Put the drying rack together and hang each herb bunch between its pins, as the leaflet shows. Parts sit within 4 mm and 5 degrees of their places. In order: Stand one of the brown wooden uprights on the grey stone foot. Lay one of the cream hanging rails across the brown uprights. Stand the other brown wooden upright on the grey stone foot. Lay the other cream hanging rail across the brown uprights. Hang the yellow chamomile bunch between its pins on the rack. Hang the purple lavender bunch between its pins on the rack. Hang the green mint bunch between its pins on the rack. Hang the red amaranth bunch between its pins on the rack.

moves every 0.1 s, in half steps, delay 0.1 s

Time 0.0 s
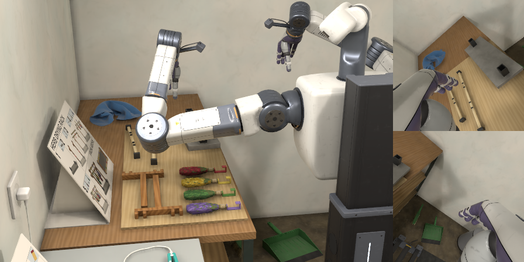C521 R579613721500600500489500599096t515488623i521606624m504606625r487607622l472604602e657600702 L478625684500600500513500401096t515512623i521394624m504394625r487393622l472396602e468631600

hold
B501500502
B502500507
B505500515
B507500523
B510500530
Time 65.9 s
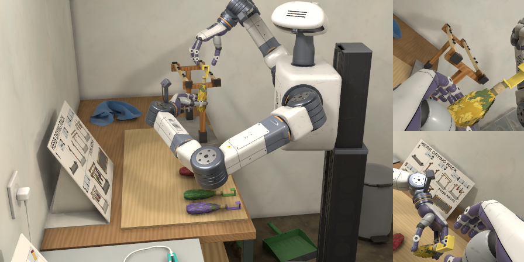C521 R506603697487599490404486477044t515518624i521576626m504576626r487576622l472578609e548575790 L500638694591514540540499408043t518487625i521429625m504428624r488413622l472410609e507651583

R497512499
hold
hold
hold
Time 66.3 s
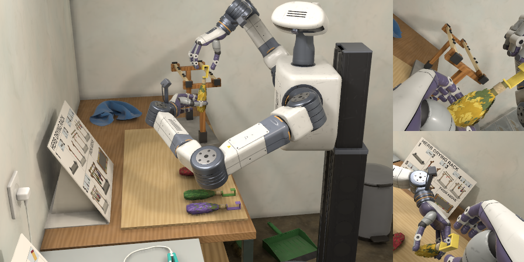C521 R506606697488599490404486477044t515518624i521576626m504576626r487576622l472578609e547575790 L500638694591514540540499408043t518487625i521429625m504428624r488413622l472410609e507651583

R500500500t502514500i500493501
Ri501494501
Ri501494501
Ri500492500
Ri499491499
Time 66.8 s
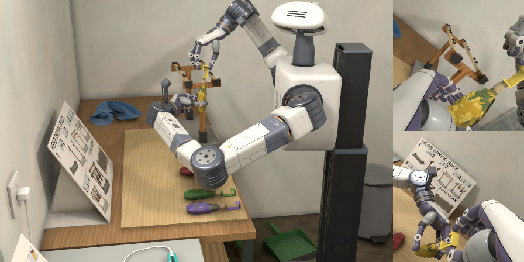C521 R506606697487599490404486477027t517531624i522570627m504576626r487576622l472578609e547575790 L500638694591514540540499408043t518487625i521430625m504428624r488413622l472410609e507651583

Ri499490499
Ri499489498
Rt500502500i499489497
Rt500506499
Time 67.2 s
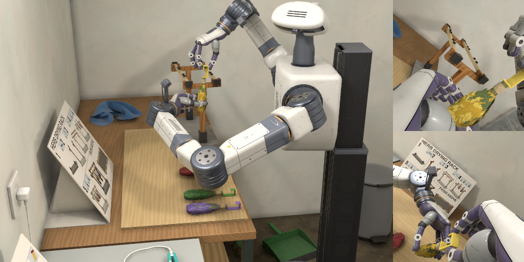C521 R506606697487599490404486477026t516528625i521561627m504576626r487576622l472578609e547575790 L500638694591514540540499408043t518487625i521429625m504428624r488413622l472410609e507651583

Rt500510498
Rt501514497
Rt501515496
hold
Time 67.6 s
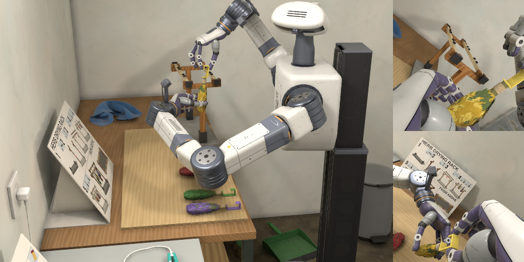C521 R506606697488599490404486477025t516529625i521561626m504576626r487576622l472578609e547575790 L500638694591514540540499408042t518487625i521429625m504429624r488413622l472410609e507651583

Lt500495500i500499501m500499501
Lt499500500i500501500m500501500
Lt500502500i500498500m500498500r500498500l500498499
Lt500505500i500497499m500497499r500495500l500496498
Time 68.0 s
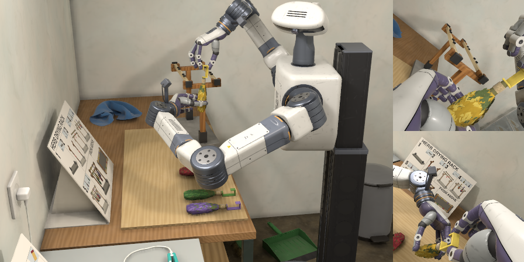C521 R506606697487599490404486477024t516531625i521563627m504576626r487576622l472578609e547575790 L500638694591514540540499408044t517487625i521428625m504427625r488413622l472410609e507651583

Lt500510499i500485500m500486500r500489500l500491496
Lt499510499i500485500m500486500r500492500l500494498
Lt498504499r500498500l501500500
Li500496500m500496500r500505500l500504502
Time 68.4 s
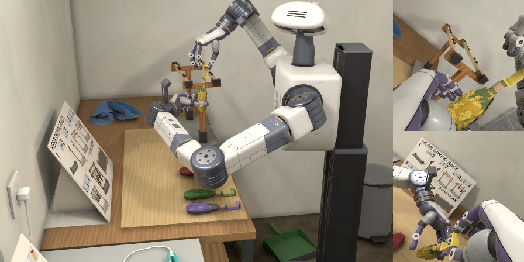C521 R506606697487599490404486477023t515531624i521563627m504576626r487576622l472578609e547575790 L500638694591514540540499408068t517497625i521414625m504414625r487403622l472403606e507651583

Lm500498501r500508500l500506502
L499498498t499499500e501506502
R500496504 L491498496l500502501e503512505
R500488513 L478496488499500503500e504512507
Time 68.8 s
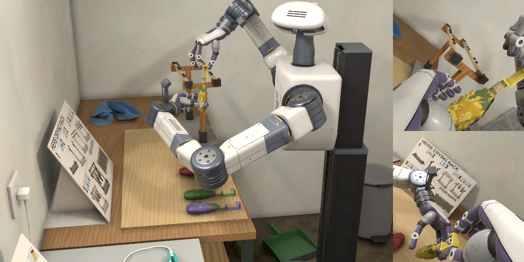C521 R506606697487599490404486477023t515531624i521563627m504576626r487576622l472578609e547576790 L500637693591514540540499408069t516496624i521412625m504411625r487410622l473409608e507652583

R498468528499502498500 L471500474499500507500e502502499
R499446547501504497500 L468506454496502515500
R498426566503506496500e536508522 L474520430493504526500
R498414580503506496500e539506523 L481534409490506538500
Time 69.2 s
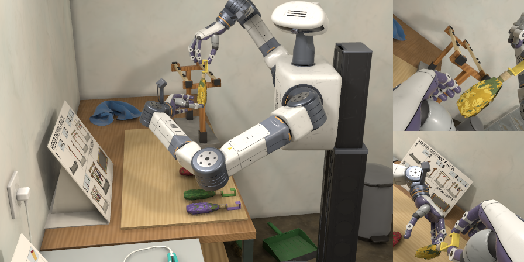C521 R505601702488599490403486479023t515531624i521563627m504576626r487576622l472578609e550577793 L495638688590519539540500408069t515495624i521412625m504411625r487411622l472409609e508652583

R497412591503508496500e536508522 L493548394489508548500
R497422600504512494500e530510519 L500558386488510556500
R491444607507516492500e523512515 L501560383487510558500
R482474606508520489500e518516513 L502556385487510558500
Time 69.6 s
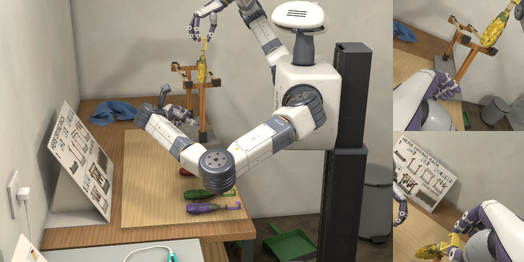C521 R505584720491599492402490484023t515531624i521563627m504576626r487576622l472578609e557579797 L493648668581548533535505406069t515495624i521412625m504411625r487411622l472409609e514648570

R474512596508522489500e513524518 L505552385486510556500
R473550583508520489500 L509554381485512555500
R474584560507514492500 L517556379484512553500
R472612539504510496500 L524558378484510553500
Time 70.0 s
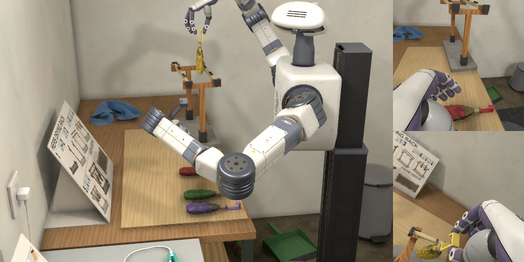C521 R501584739497600498400497497023t515531624i521563627m504576625r487576622l472578609e561584801 L493660645558579522526508404069t515495624i521412625m504411625r487411622l472409609e526645555

R471624523 L525556382484510553500
R472628521502502499500e516560528 L525552380484510553500e615454431
R477612516502502499500e517548521 L522546388484510548500
R481592512 L520544398487508545500
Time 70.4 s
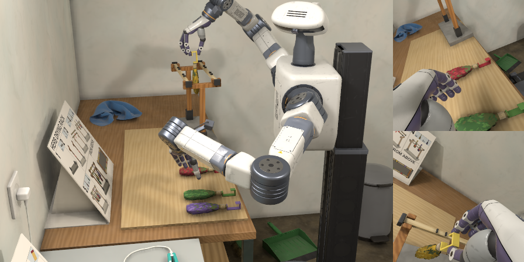C521 R495608746500600500400500501023t515531624i521563627m504576625r487576622l472578609e563596807 L497672620527596509517505402069t515495624i521412625m504411625r487411622l472409609e547639540

R488564506 L516538420489506535500
R492536502 L511526445492504524500
R496518500 L503516471496504513500
hold
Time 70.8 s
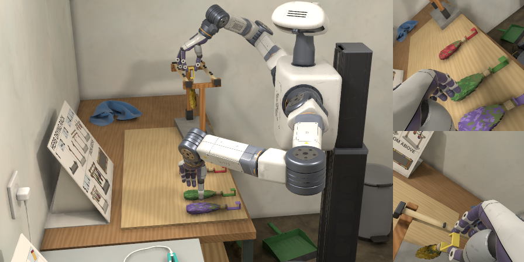C521 R492622747500600501400500502023t515531624i521563627m504576625r487576622l472578609e564602810 L500679603502600501512500401069t515495624i521412625m504411625r487411622l472409609e565629533

L499502498
hold
hold
R498500496499502503500 L500510500
